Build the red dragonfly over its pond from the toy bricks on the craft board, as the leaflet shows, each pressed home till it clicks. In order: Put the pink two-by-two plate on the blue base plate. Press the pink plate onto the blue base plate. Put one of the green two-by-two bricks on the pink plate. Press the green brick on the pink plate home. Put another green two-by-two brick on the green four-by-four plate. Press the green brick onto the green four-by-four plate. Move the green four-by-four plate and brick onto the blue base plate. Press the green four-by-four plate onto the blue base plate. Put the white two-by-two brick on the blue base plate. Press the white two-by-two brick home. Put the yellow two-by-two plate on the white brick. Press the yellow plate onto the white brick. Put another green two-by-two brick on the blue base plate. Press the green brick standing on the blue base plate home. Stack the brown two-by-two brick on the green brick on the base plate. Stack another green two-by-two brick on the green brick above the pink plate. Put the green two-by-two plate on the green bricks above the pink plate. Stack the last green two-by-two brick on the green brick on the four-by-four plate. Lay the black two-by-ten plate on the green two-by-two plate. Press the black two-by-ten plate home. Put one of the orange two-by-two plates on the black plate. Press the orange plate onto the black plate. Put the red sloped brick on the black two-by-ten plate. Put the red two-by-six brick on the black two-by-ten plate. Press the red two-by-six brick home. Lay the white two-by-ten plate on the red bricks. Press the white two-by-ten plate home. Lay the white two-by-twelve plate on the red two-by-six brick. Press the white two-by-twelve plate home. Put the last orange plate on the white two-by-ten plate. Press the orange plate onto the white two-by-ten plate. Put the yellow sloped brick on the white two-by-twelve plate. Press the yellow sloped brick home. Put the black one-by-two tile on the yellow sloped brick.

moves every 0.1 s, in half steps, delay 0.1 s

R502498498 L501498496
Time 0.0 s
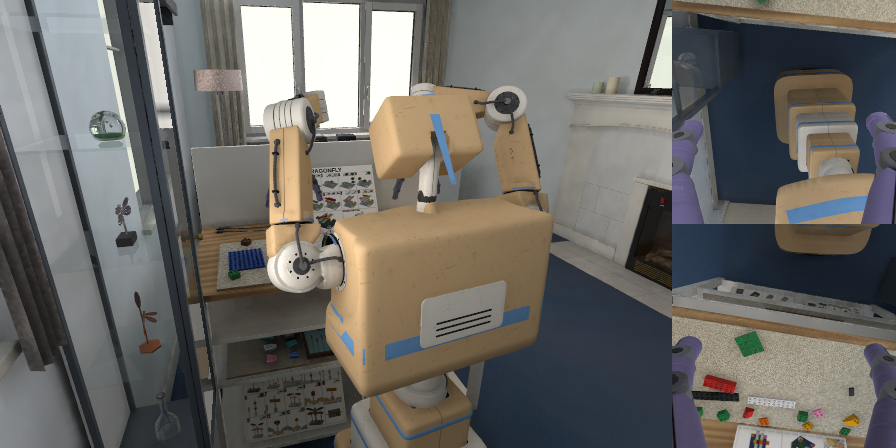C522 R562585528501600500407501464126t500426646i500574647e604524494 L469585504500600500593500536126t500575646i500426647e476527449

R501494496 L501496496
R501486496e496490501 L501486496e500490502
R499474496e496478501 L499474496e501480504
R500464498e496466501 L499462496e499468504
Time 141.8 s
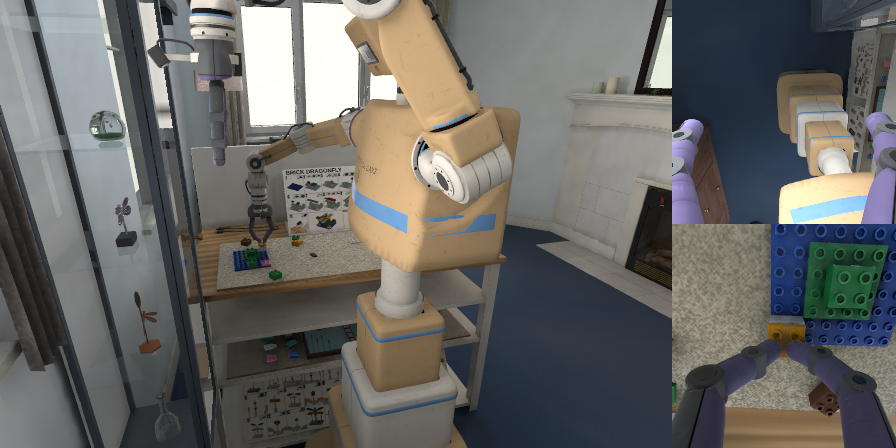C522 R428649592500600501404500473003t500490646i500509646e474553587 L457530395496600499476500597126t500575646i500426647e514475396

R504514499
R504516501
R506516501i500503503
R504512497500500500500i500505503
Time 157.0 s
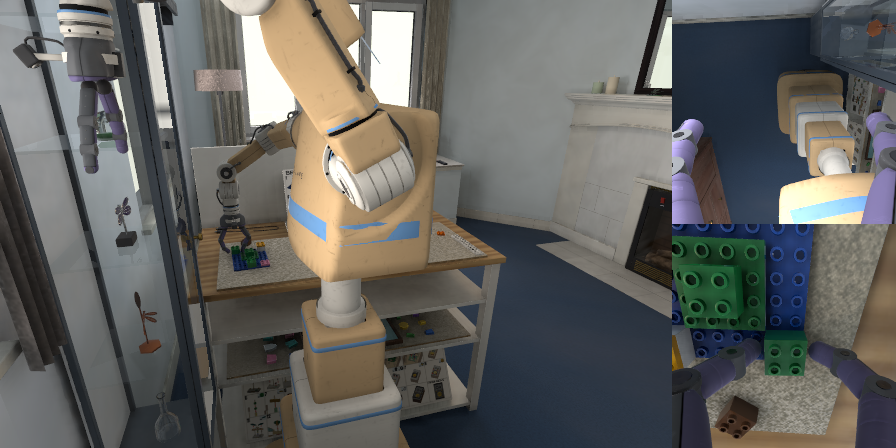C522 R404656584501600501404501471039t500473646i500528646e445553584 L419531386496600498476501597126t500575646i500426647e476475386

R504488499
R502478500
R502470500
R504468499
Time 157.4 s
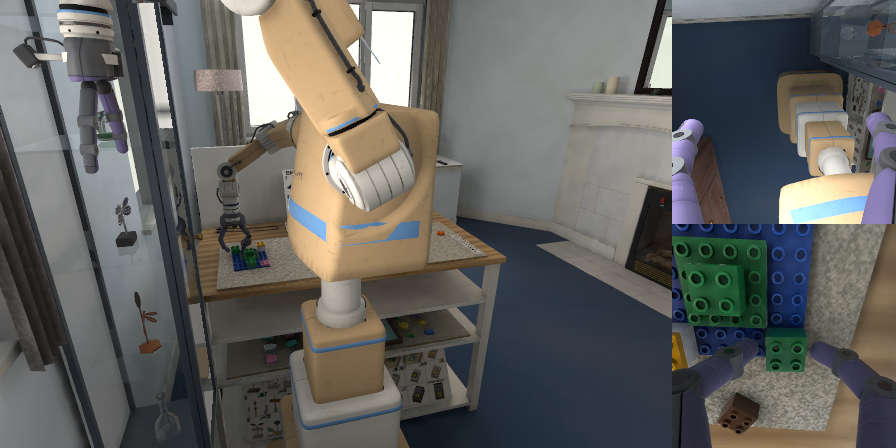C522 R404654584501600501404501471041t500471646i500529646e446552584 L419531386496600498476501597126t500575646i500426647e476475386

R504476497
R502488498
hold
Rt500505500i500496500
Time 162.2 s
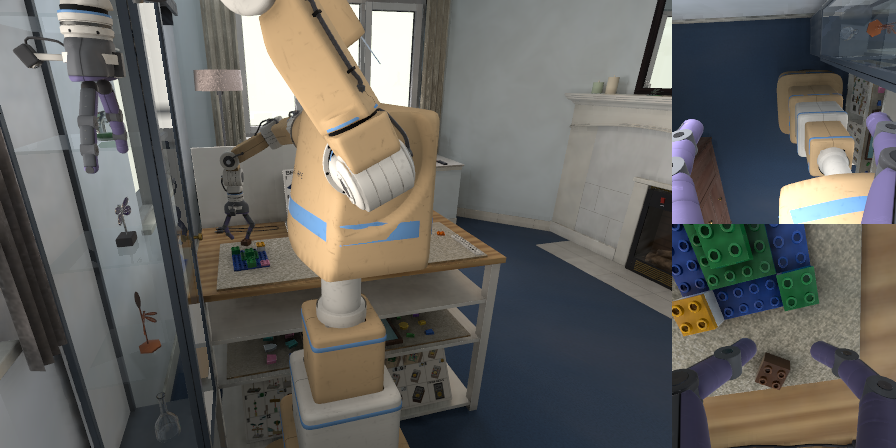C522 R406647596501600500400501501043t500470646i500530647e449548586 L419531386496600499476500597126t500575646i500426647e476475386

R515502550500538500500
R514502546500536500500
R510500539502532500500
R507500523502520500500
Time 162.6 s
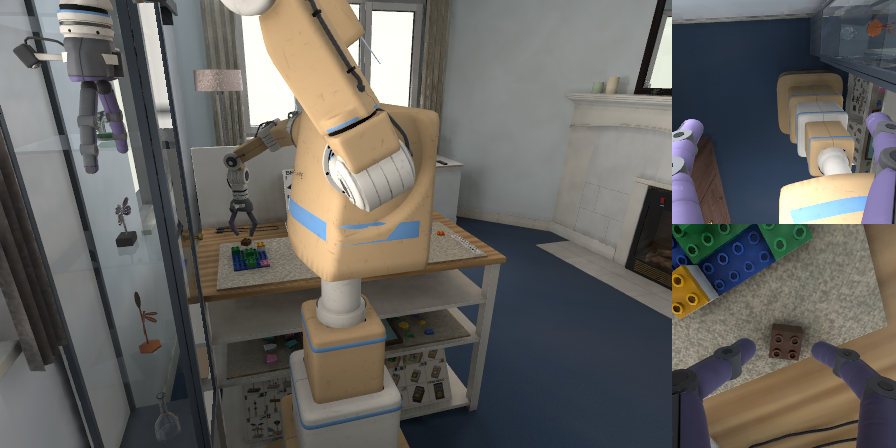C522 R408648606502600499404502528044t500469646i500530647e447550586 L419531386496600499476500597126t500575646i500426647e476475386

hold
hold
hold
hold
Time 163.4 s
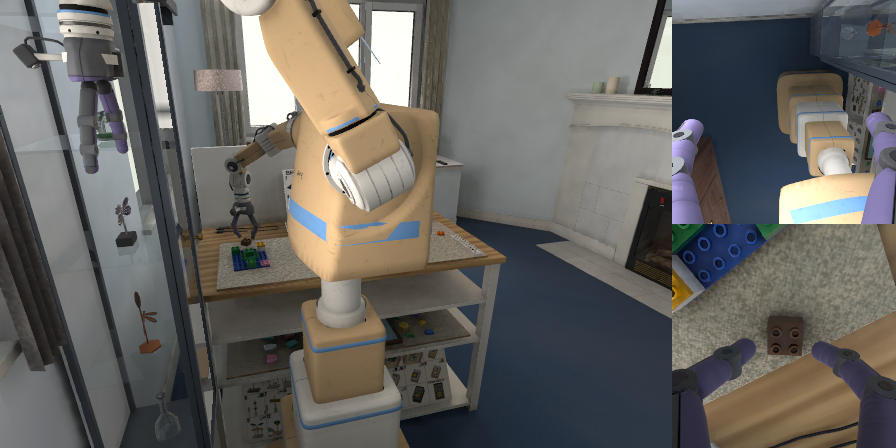C522 R408653608501600499406502533044t500469646i500530647e445554584 L419531386496600499476500597126t500575646i500426647e476475386

R504516499
hold
hold
Rt500506500i500494500
Rt500512500i500488500
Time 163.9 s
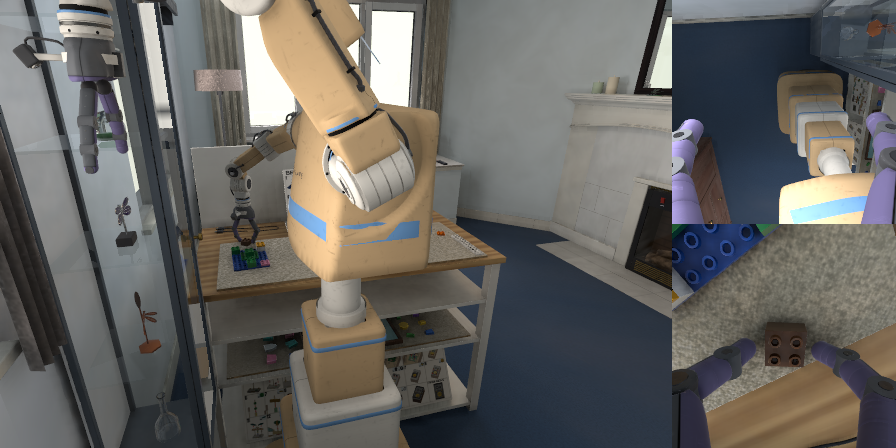C522 R408657609501600499405501533044t500469646i500530647e444557582 L419531386496600498476501597126t500575646i500426647e476475386

Rt500512500i500488500
Rt500511500i500488500
Rt500505498i500491497
Rt500514494i500477490
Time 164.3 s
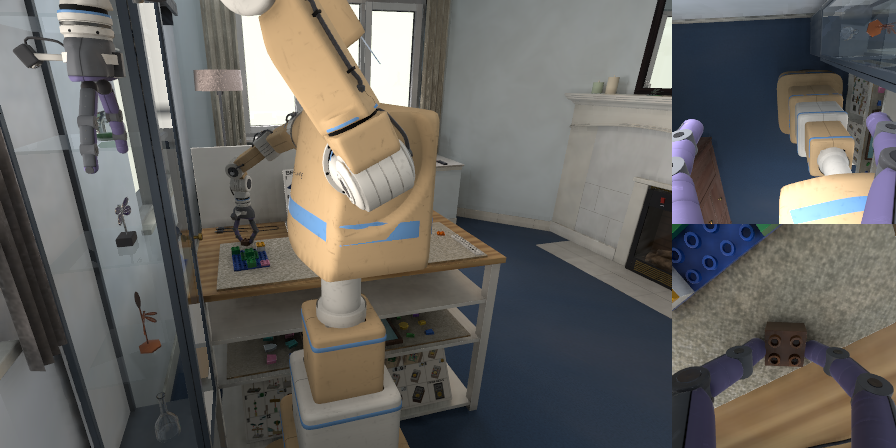C522 R408657609501600499405501533027t500479647i500523648e444557582 L419531386496600499476500597126t500575646i500426647e476475386

Rt500522488i500465481
Rt500524489
R503494495t500526488i500464481
R503476495i500465482
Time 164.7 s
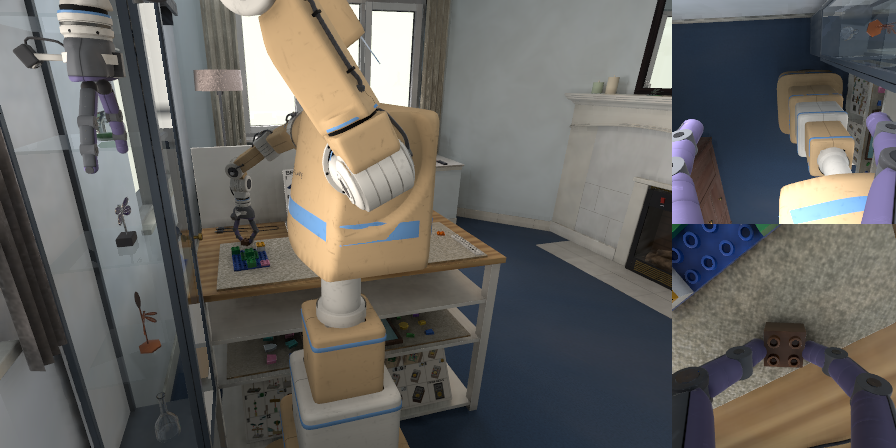C522 R408657609501600499405501533025t500479646i500521646e444558582 L419531386496600498476501597126t500575646i500426647e476475386

R502458491500498500500
R501454477500486500500
R498462462500474500500
R496472452500466500500
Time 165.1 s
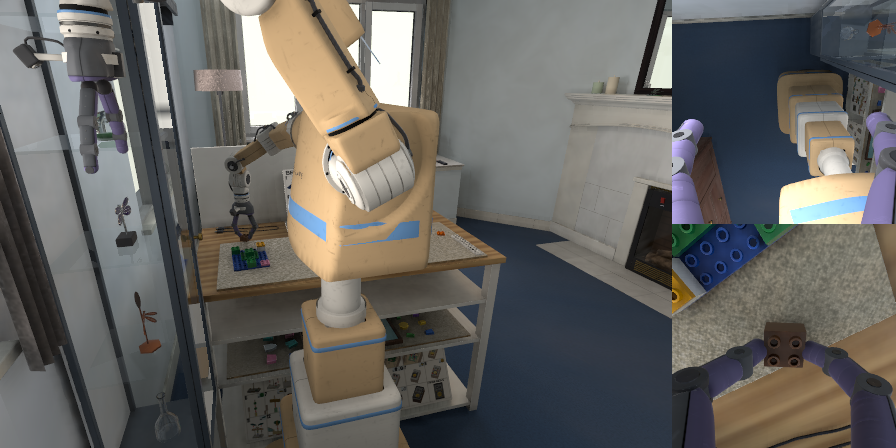C522 R408651607501600500404501529025t500479646i500521646e447552585 L419531386496600498476501597126t500575646i500426647e476475386

R493480448500462500500
R493486446500460500500
R493488446498460500500
R493488446498460500500
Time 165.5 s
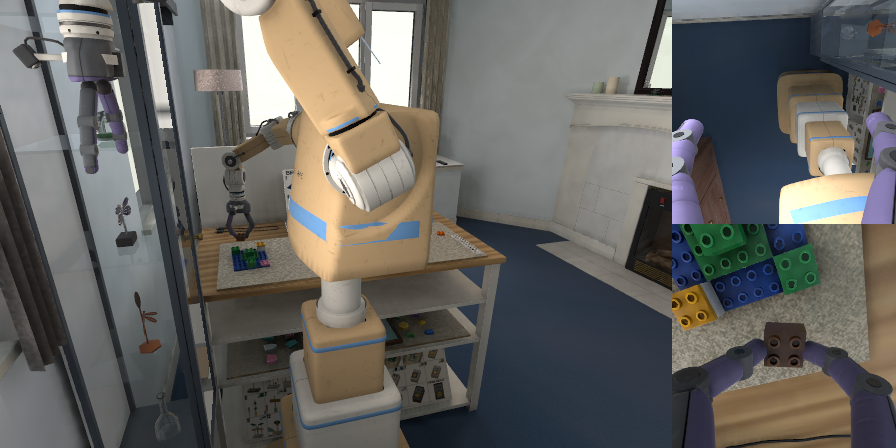C522 R406647597501600501400501503025t500479645i500521646e449549587 L419531386496600499476501597126t500575646i500426647e476475386

R493492446500462500500
R495500454500470500500
R496506462500476500500e482504492
R499504478498486500500
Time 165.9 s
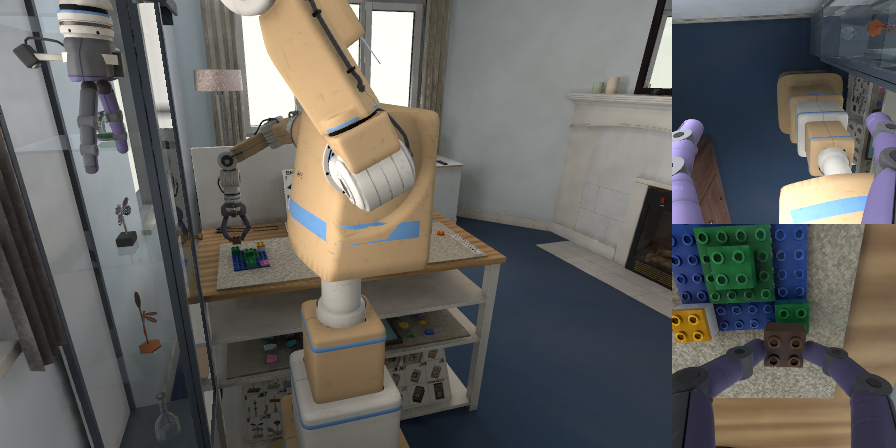C522 R404646587501600501403501477025t500479645i500521646e449548586 L419531386496600498476501597126t500575646i500426647e476475386

hold
hold
hold
R500500500502500500500
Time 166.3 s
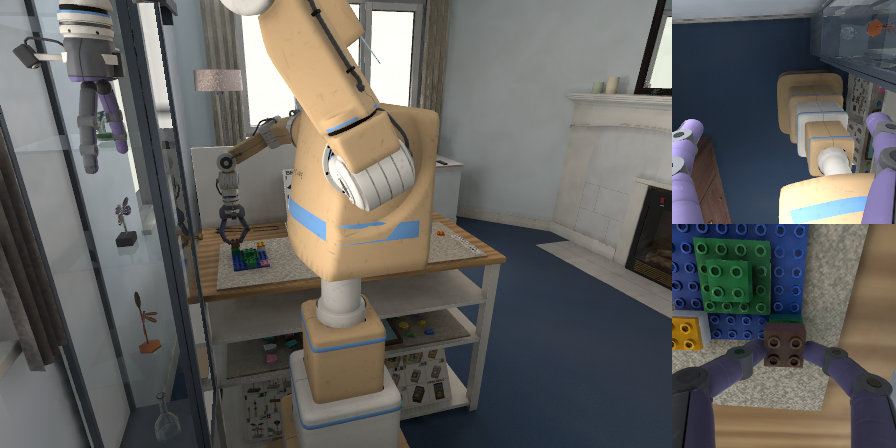C522 R404647585501600500404500471025t500479645i500521646e448548586 L419531386496600498476501597126t500575646i500426647e476475386

R498502502
R500504500
R502506500
R504506497
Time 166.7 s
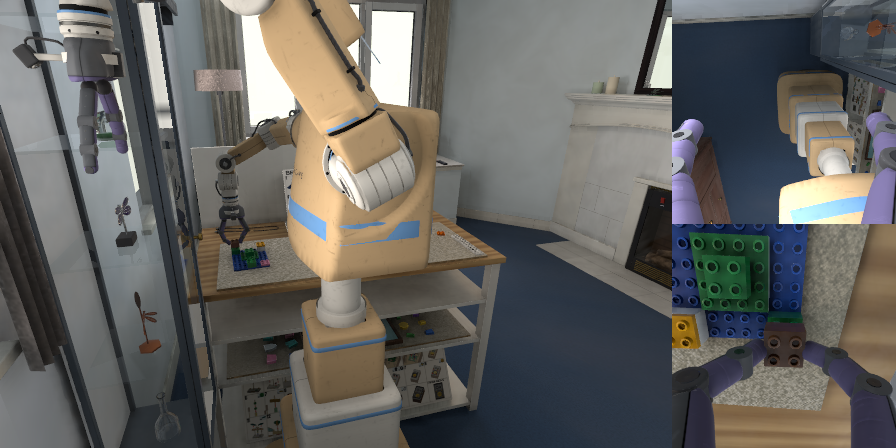C522 R403648585501600501404501471025t500479645i500521646e447549585 L419531386496600499476500597126t500575646i500426647e476475386

R504506497
R502502500
hold
hold
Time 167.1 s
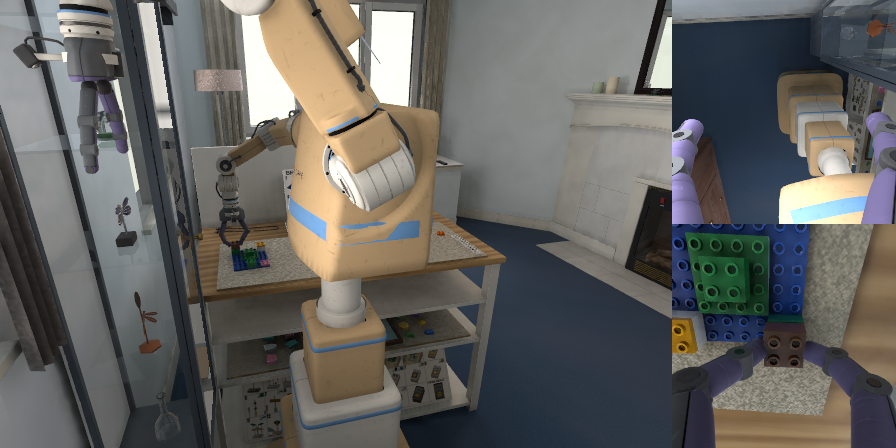C522 R404650585501600501404501471025t500479645i500521646e446550585 L419531386496600499476500597126t500575646i500426647e476475386

hold
R500498498
hold
R500502498
R500504498
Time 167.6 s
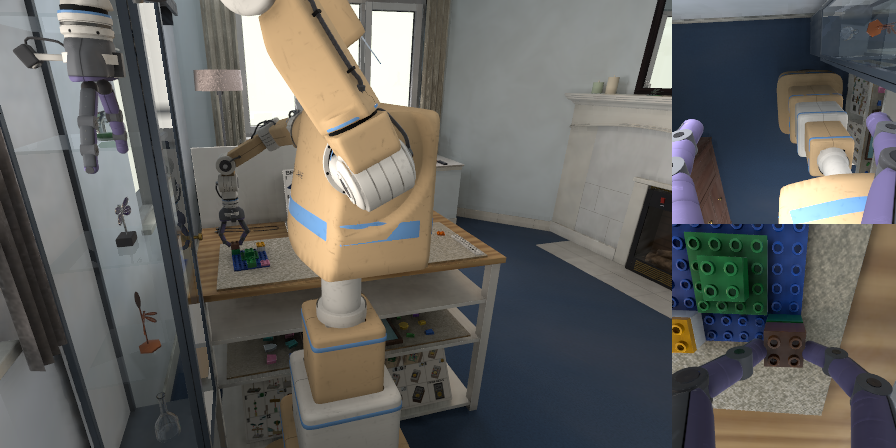C522 R403650585501600501404501471025t500479645i500521646e446550585 L419531386496600498476501597126t500575646i500426647e476475386

R502506498
R502510498
R502512498
R500510498
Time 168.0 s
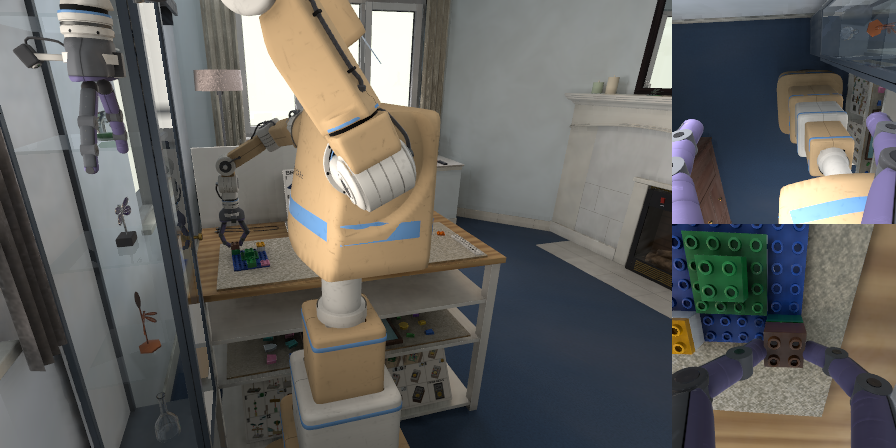C522 R403651585501600501404501471025t500479645i500521646e446550585 L419531386496600499476500597126t500575646i500426647e476475386

R500510500
hold
hold
R502502500
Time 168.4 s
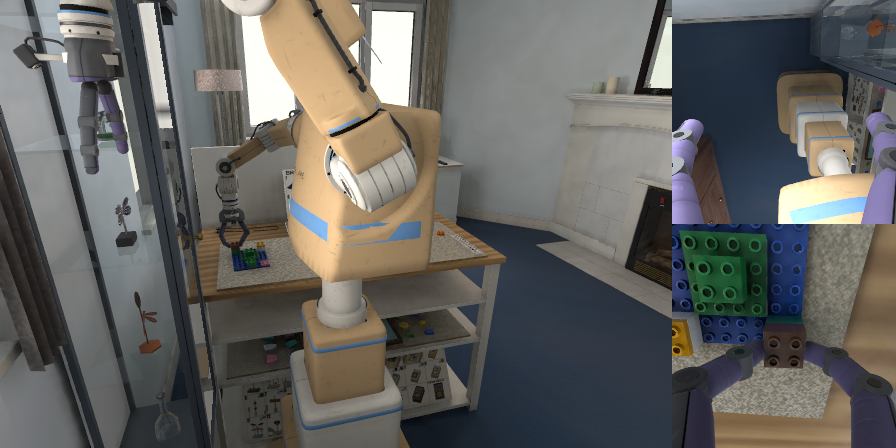C522 R403651585501600501404501471025t500479645i500520646e445551584 L419531386496600499476500597126t500575646i500426647e476475387

R502496500t500519492i500472488
R500496500t500507498i500490497
Rt500499500i500501500
Rt500497500i500503500
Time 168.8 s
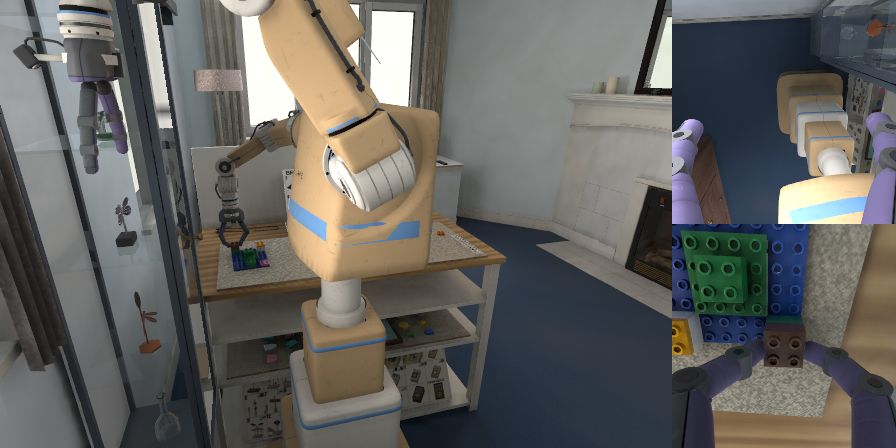C522 R403651585501600501404501471026t500478645i500521646e446550584 L419531386496600498476501597126t500575646i500426647e476475387

Rt500496500i500504500
Rt500493500i500507500
R504496497
Rt500497500i500504500
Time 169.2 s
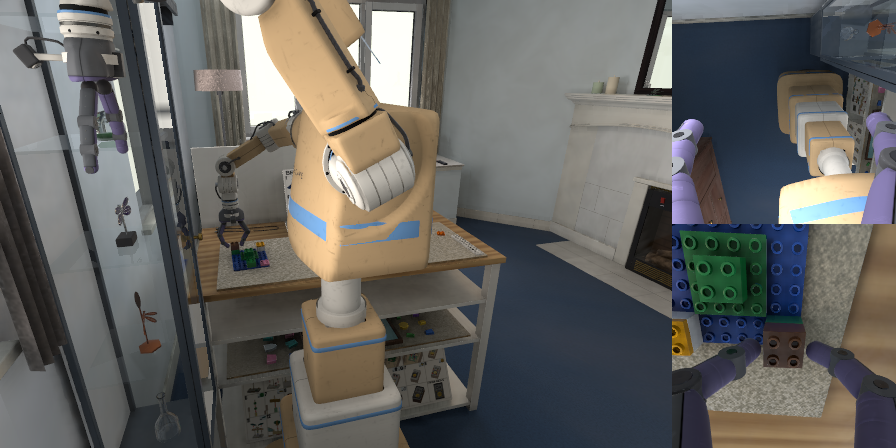C522 R403651585501600501404501471038t500472646i500527646e446550585 L419531386496600498476501597126t500575646i500426647e476475386

R504492499t500499500i500502500
R504470499
R511448502
R536444517
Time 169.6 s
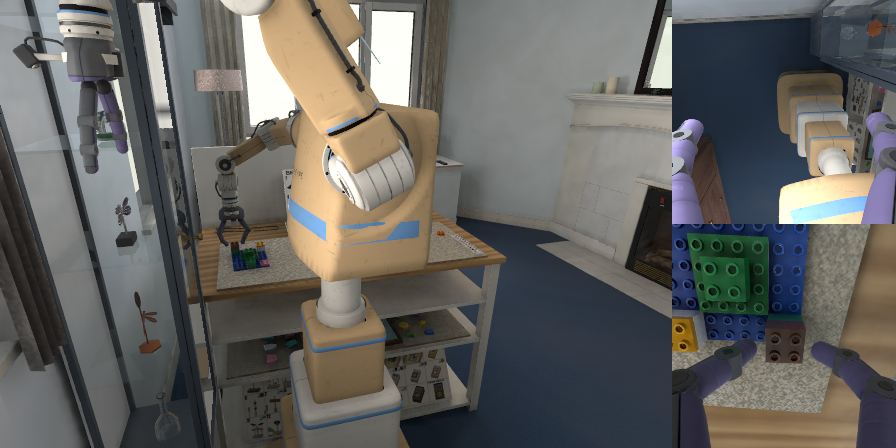C522 R403647585501600501404501471043t500470646i500530646e446549585 L419531386496600498476501597126t500575646i500426647e476475386

R566456531500498500500
R589478543
R600498549
R605508554
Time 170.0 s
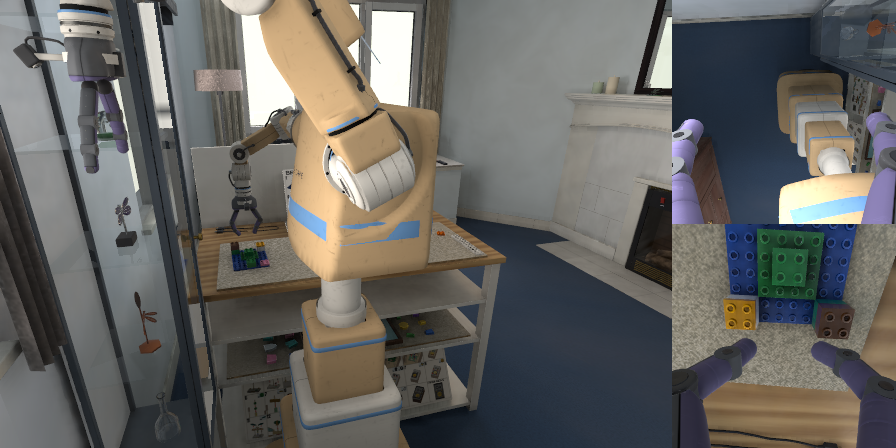C522 R417641592501600501405501470043t500470646i500530646e458541591 L419530386496600499476500597126t500575646i500426647e476475386

R606510556
R603510554e551468508
R605510552498498500500e544476505
R605510552e537478502
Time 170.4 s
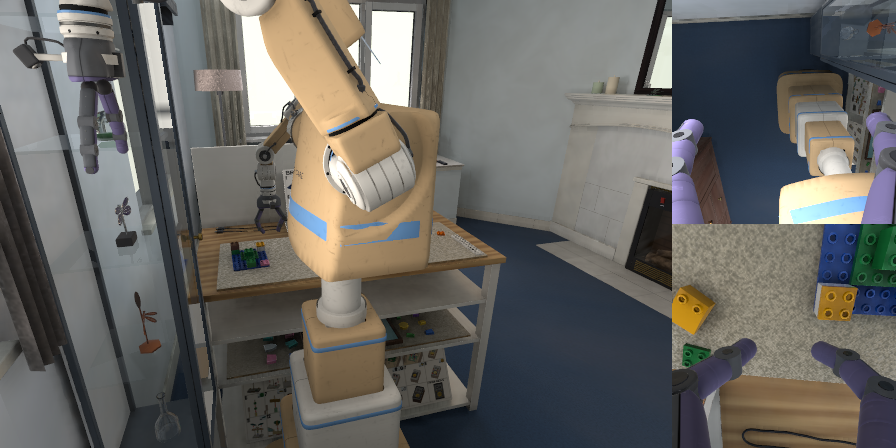C522 R438644604501600501405501470043t500470646i500530646e469533594 L419531386496600499476500597126t500575646i500426647e476475386

R603508554e531484502
R601510554
R598510551
R591510544
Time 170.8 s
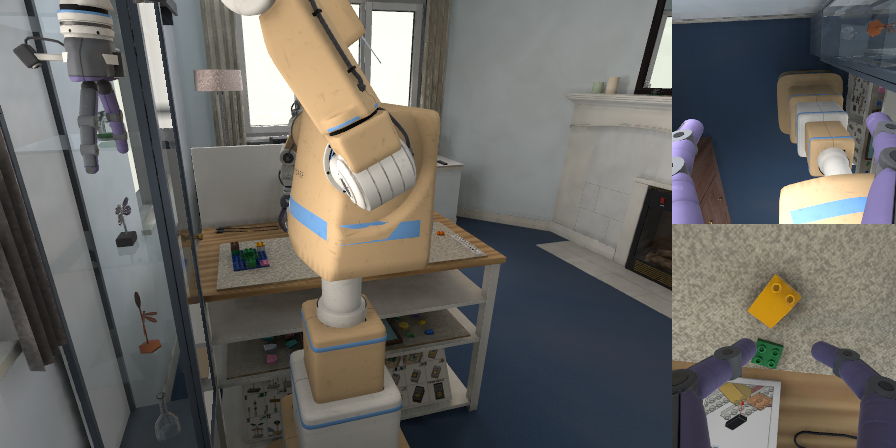C522 R459646615501600500405501469043t500470646i500530646e477529594 L419531386496600499476501597126t500575646i500426647e476475386

R580508539
R561506530
R545504521502498500500
R527500511
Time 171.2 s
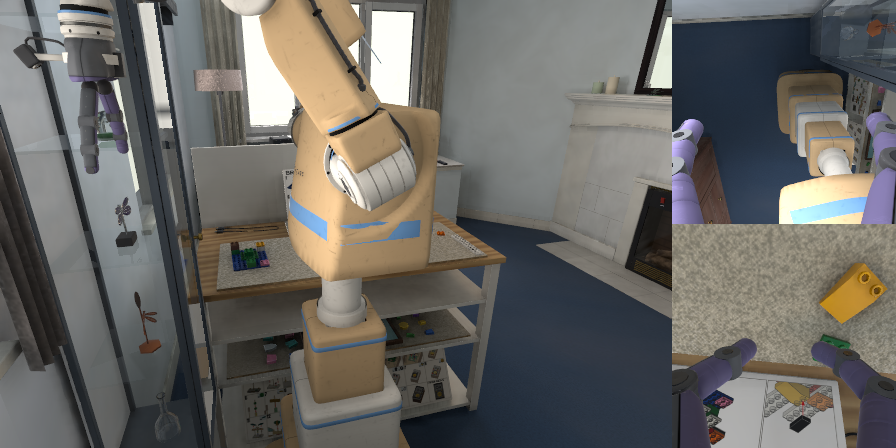C522 R474649623501600500405501469043t500470646i500530646e479530594 L419531386496600499476500597126t500575646i500426647e476475386

hold
hold
hold
B498500500
B492500500
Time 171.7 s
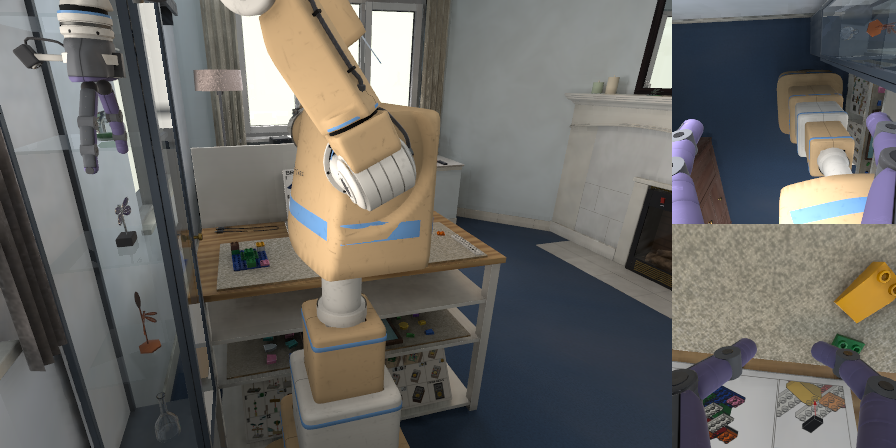C522 R476649624501600501405501468043t500470646i500530646e479531594 L419531386496600499476500597126t500575646i500426647e476475386

B484500500
B474500500
B465500500
B457500500
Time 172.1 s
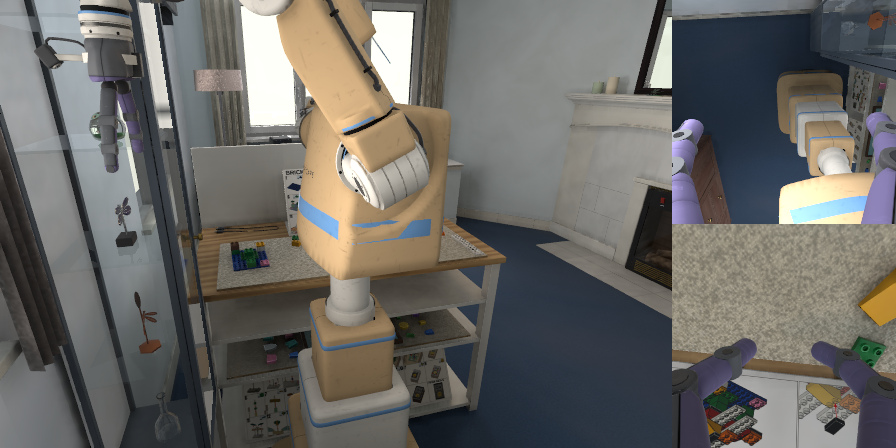C522 R483649626501600501405501468043t500470646i500530646e485531596 L427530388496600499476500597126t500575646i500426647e483475387

B449501500
B443501500
B437500500
B432500500
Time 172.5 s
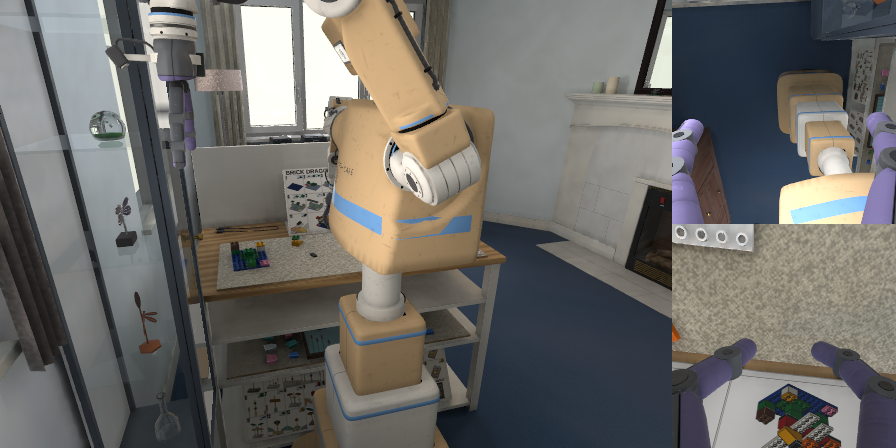C522 R504649631501600501405501468043t500470646i500530646e505531600 L448531393496600499476500597126t500575646i500426647e502475392

B430500500
B427501500
B426501500
B427500500
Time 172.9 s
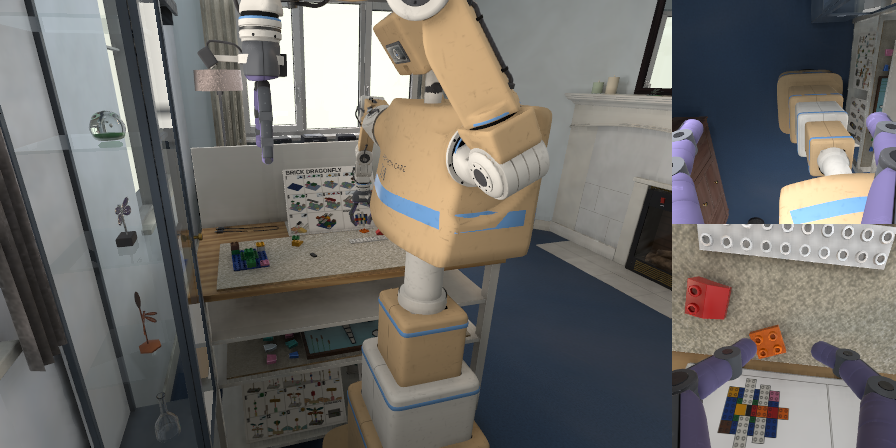C522 R533649638501600501405501468043t500470646i500530646e533531607 L477531400496600498476501597126t500575646i500426647e530475399

B428500500
B431501500
B436501500
B440500500
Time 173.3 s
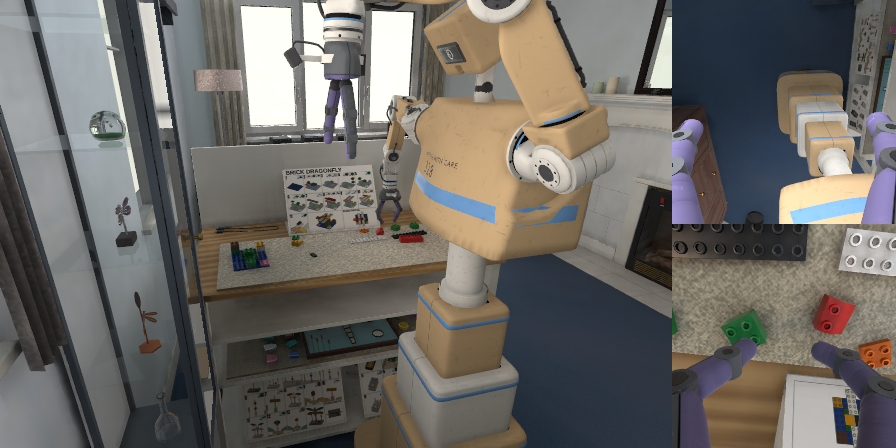C522 R562649645501600501405501468043t500470646i500530646e561531614 L505530407496600498476501597126t500575646i500426647e558475406

B446500500
B454500500
B463500500
B470500500
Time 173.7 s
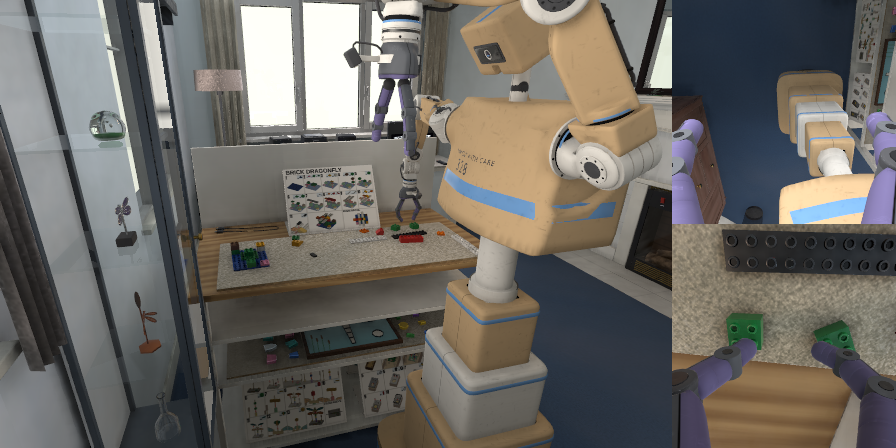C522 R582649650501600501405501468043t500470646i500530646e583531619 L526530412496600498476501597126t500575646i500426647e580475411

B479501500
B488500500
hold
hold
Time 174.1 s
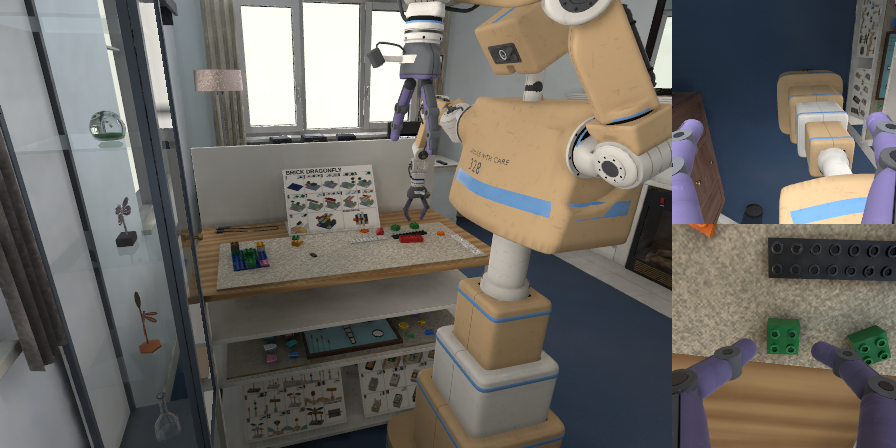C522 R590649651501600501405501468043t500470646i500530646e592531621 L534530413496600499476500597126t500575646i500426647e589475413

hold
hold
hold
hold
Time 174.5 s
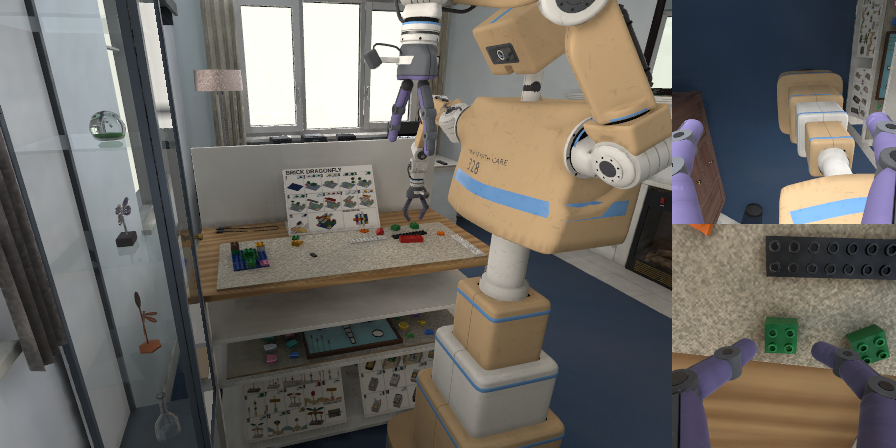C522 R589649651501600501405501468043t500470646i500530646e593531622 L533531413496600499476501597126t500575646i500426647e589475414

hold
hold
R500516502
R500532508e459542500
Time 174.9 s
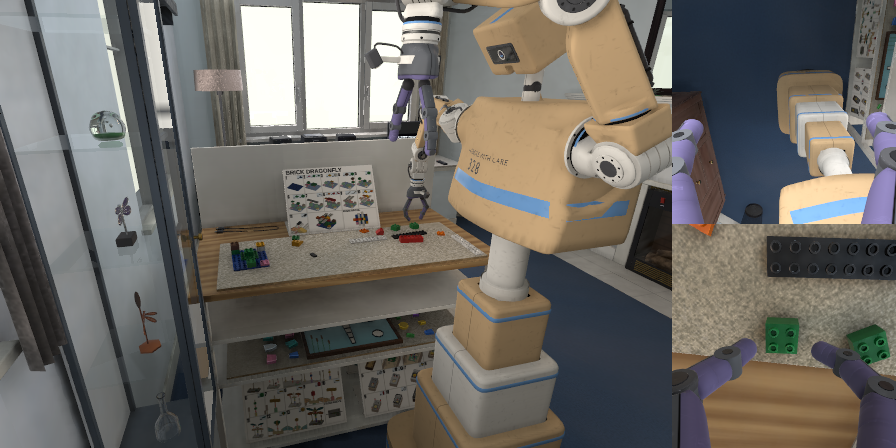C522 R589649651501600501405501469043t500470646i500530646e592531622 L533531413496600499476501597126t500575646i500426647e589475413

R498536509e434552495
R502530502
R503518495
hold
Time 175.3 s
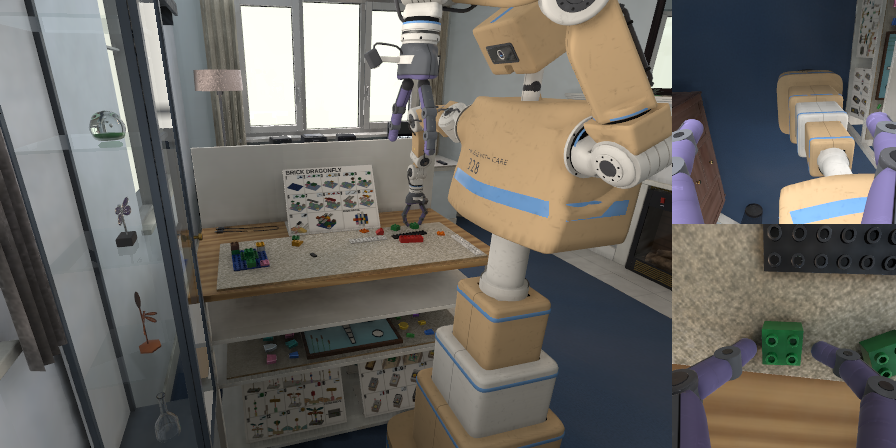C522 R589657653502600500405502468043t500470646i500530646e582540621 L533531413496600498476501597126t500575646i500426647e589475413

hold
R504494497500500500500t500505500i500494500
Rt500511500i500488500
Rt500511500i500488500
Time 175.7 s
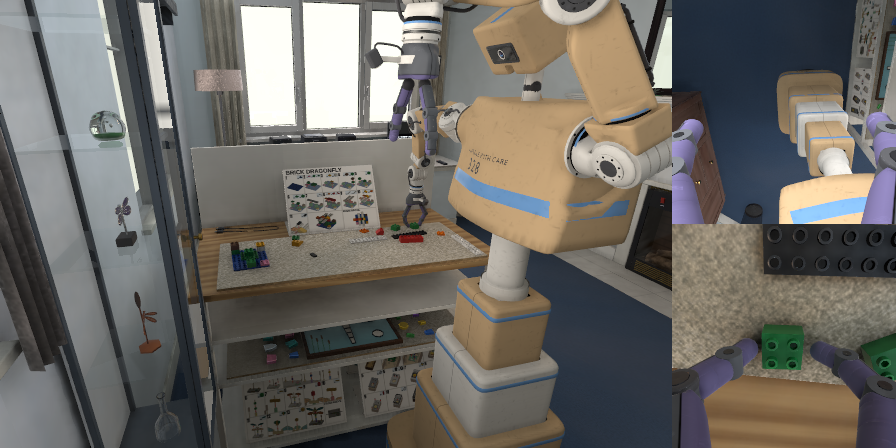C522 R589657652501600500405501468038t500473646i500527646e581541621 L533531413496600499476500597126t500575646i500426647e590475413

Rt500511500i500488500
Rt500503499i500493498
Rt500512495i500479491
Rt500521490i500467483
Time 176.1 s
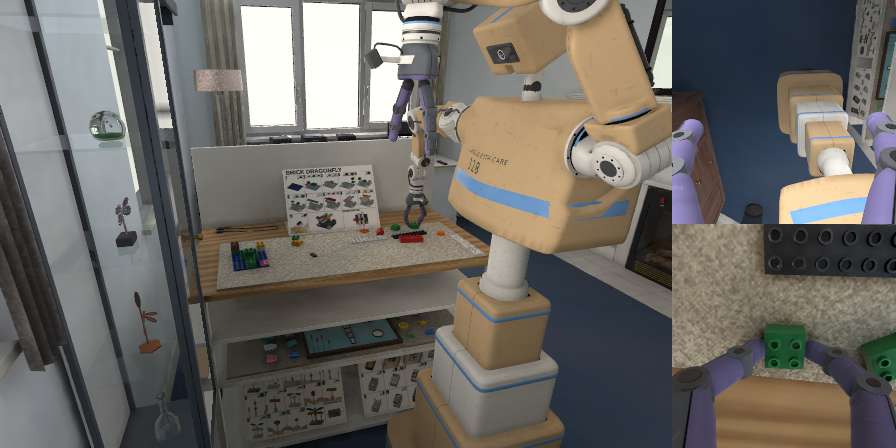C522 R589657652501600500405501468027t500478647i500522648e581541621 L533531413496600499476500597126t500575646i500426647e589475413

Rt500524488i500466482
R502494500t500526488i500465482
R502478498
R496462493t500525489
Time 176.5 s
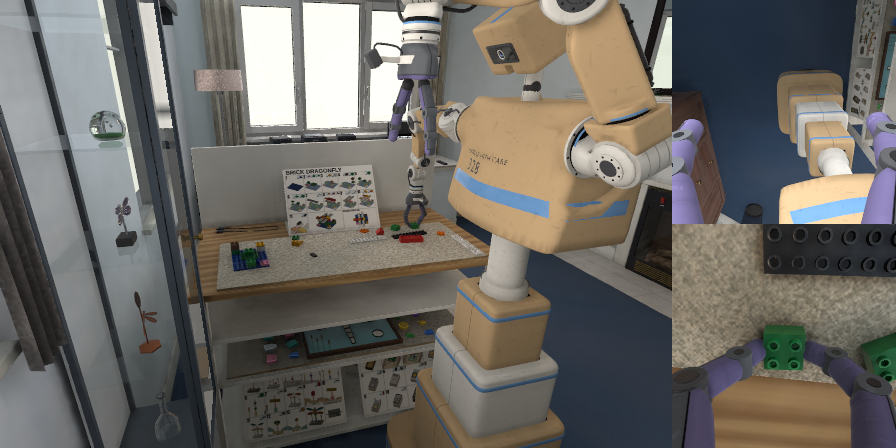C522 R589657653501600500405501468025t500479645i500520646e581541621 L533531413496600498476501597126t500575646i500426647e589475413

R479456480e523448501
R457462462
R436472446
R423484436
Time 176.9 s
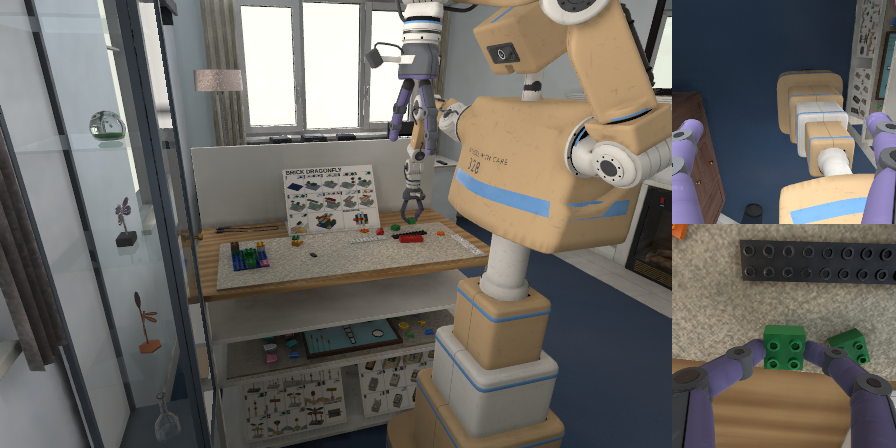C522 R583649647501600501405501468025t500479645i500520646e586531621 L533531413496600499476500597126t500575646i500426647e589475413

R416492432
R416496432498502500500
R418496429
R417496427
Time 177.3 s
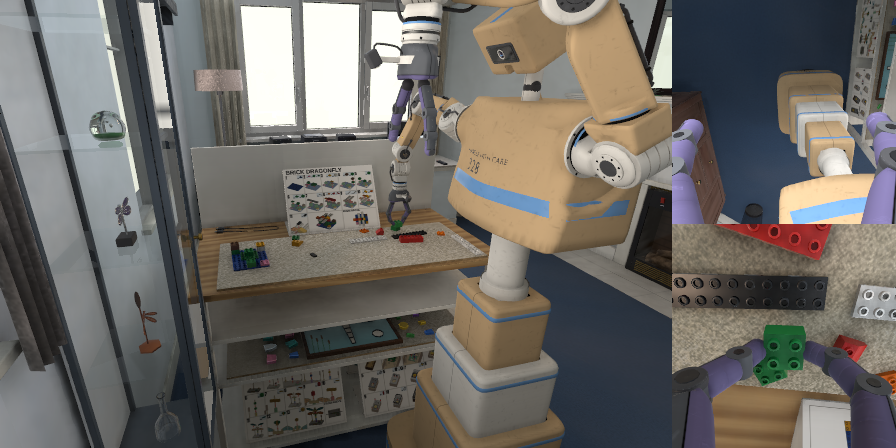C522 R565648633501600500405501469025t500479645i500520646e585528621 L533531413496600498476501597126t500575646i500426647e589475413

R415496428
R415496428
R415494428
R415494428500502500500
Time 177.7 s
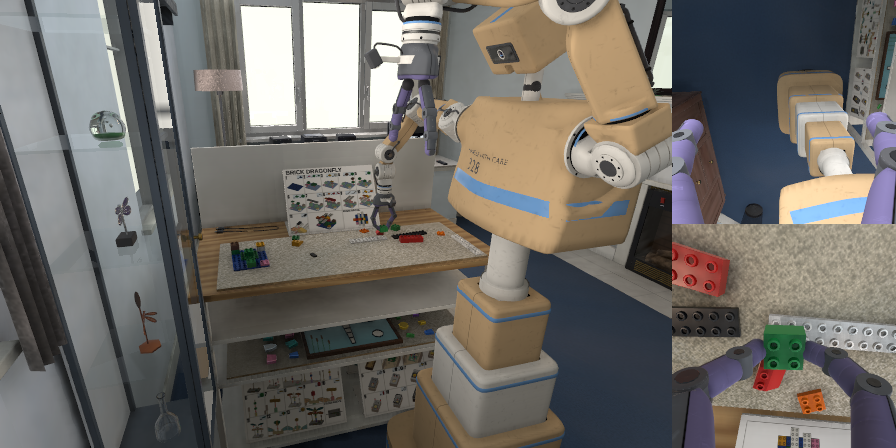C522 R547648619501600500405501469025t500479645i500520646e580533620 L533531413496600498476501597126t500575646i500426647e589475413

R415494428
R418496429
R416496430
R416496432
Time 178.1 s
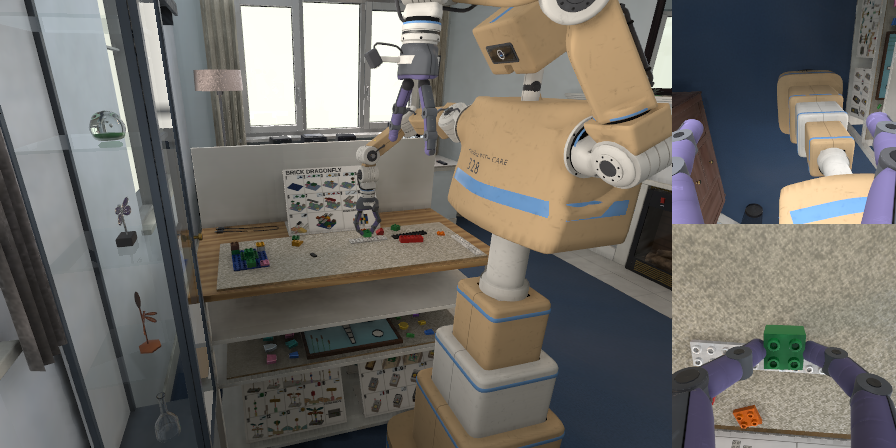C522 R529647604501600499405501470025t500479645i500520646e570543617 L533531413496600498476501597126t500575646i500426647e590475413

R418494431
R420494431502502500500e424536448
R418494429
R419494435
